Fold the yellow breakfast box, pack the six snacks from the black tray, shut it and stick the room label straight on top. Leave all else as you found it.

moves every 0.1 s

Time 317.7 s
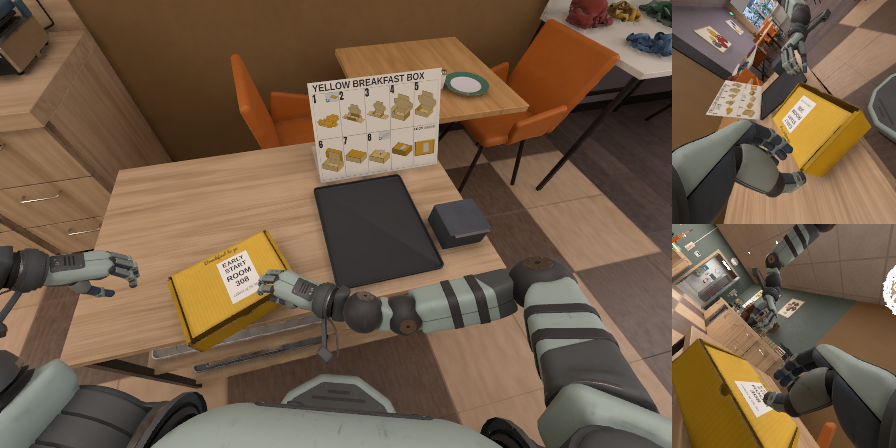C555 R466634297433572519434431529018t513524605i518554605m504555605r490554602e583602291 L399621298503600502416503445027t512481605i518442605m504441605r489441602e405519269 E504555

R475511457503491495500
R475514459503491495500e470515501
R476523467502493496500
R477533475502496498500
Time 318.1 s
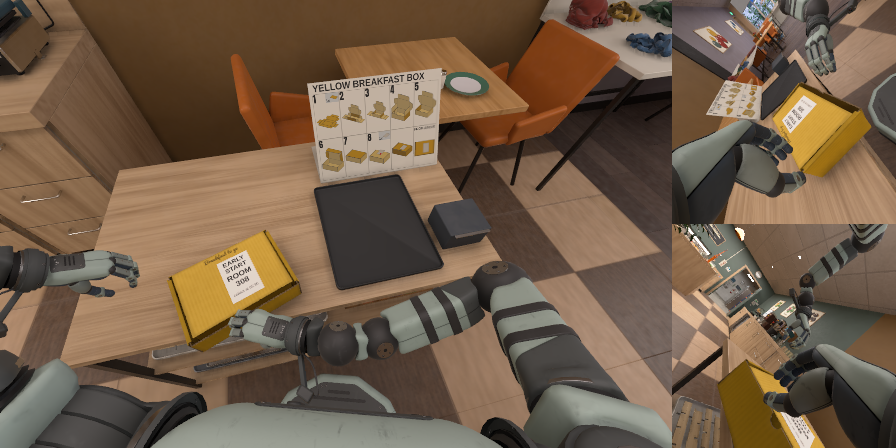C555 R455642280437576514426435517018t513524605i518554605m504555605r490554602e570609292 L399621298503600502416503445027t512481605i518442605m504441605r489441602e405519270 E504555

R479540483501498499500
R480540490
R483530500e481517488
R486518509
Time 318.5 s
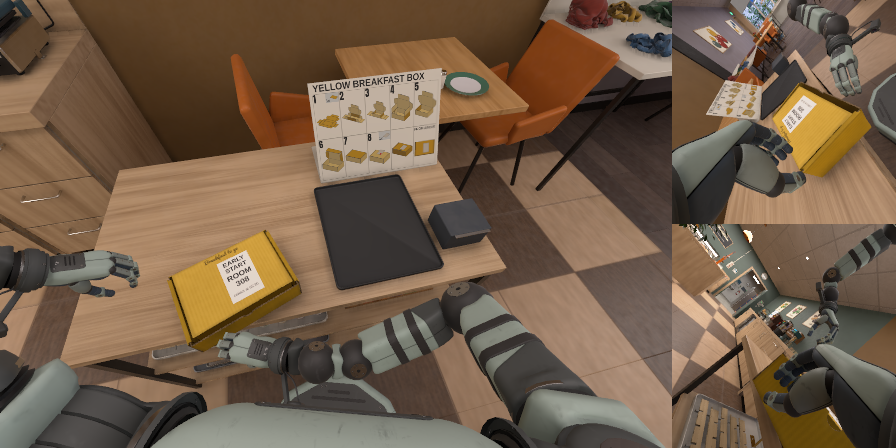C555 R446658276437577513425436516018t513524605i518554605m504555605r490554602e560618286 L399621298503600502416503445027t512481605i518442605m504441605r489441602e405519270 E504555

R489508512500502500500
R490503512500504500500
R490500512500505501500r499501500
R490500512500506500500
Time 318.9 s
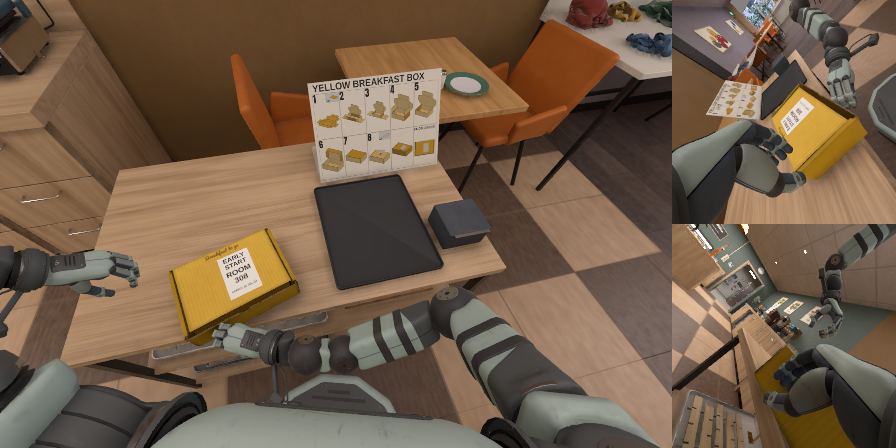C555 R441660282438576516426436519018t513524605i518554605m504555605r490554602e555620285 L399621298503600502416503445027t512481605i518442605m504441605r489441602e405519270 E504555

R490500512500506500500r499502500
R490500512500506500500
R490499512500507500500
R493498510500506500500
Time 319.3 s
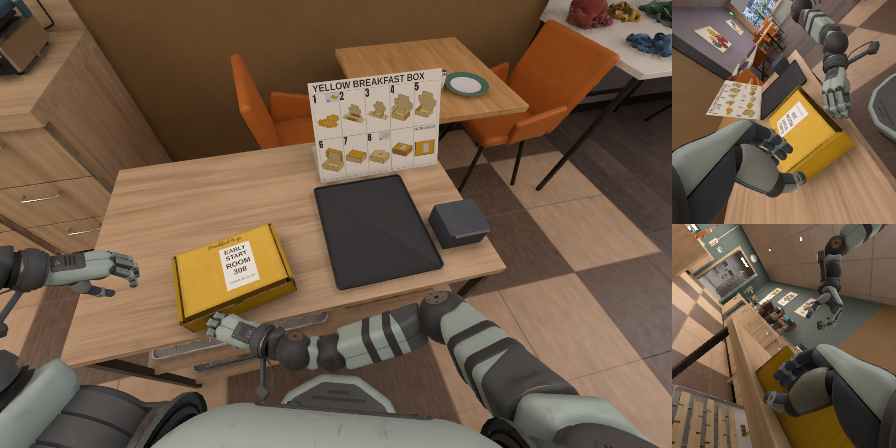C555 R436660287440577522428436526018t513524605i518554605m504555605r489555602e550621284 L399621298503600502416503445027t512481605i518442605m504441605r489441602e405519270 E504555

R503494498500504500500
R515488486e513502499
R523478487e522497504
R526468494e526489511
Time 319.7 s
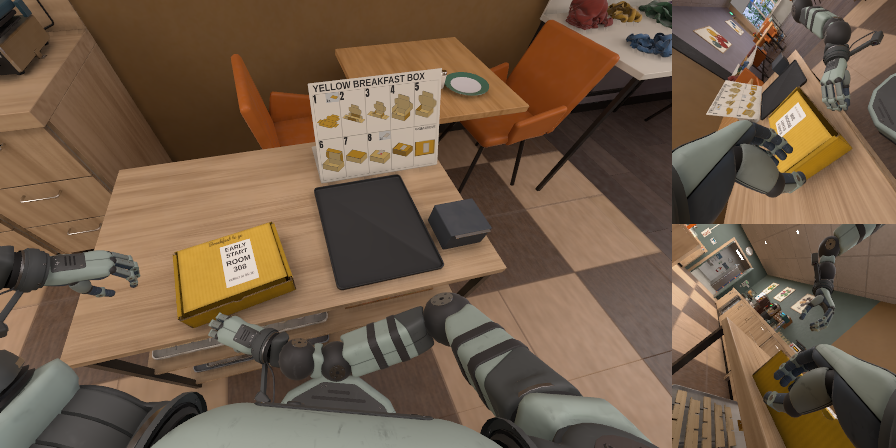C555 R441655285441577524429436529018t513524605i518554605m504555605r489555602e554621284 L399621298503600502416503446027t512481605i518442605m504441605r489441602e405519270 E504555

R528462502e528482515
R529461507r500499500e530477516
R528461508e529475515
R525463506e526475513
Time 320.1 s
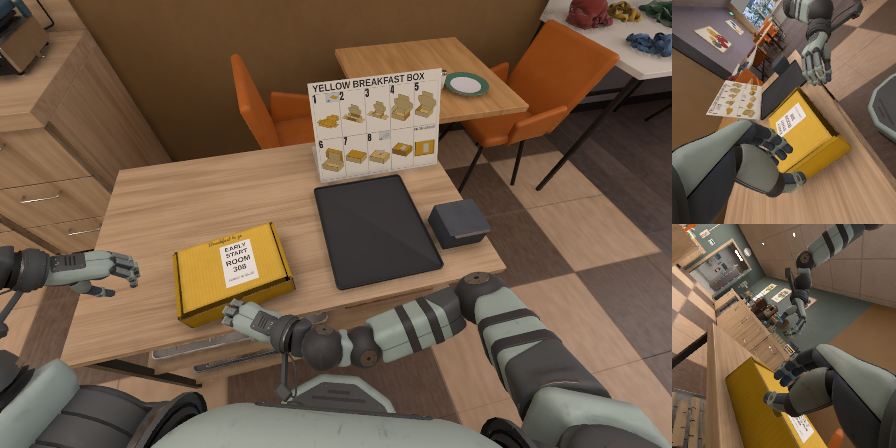C555 R453638287441577524429436529018t513524605i518554605m504555605r489555602e567612290 L399621298503600502416503446027t512481605i518442605m504441605r489441602e405519270 E504555

R515477503
R505492500
hold
hold
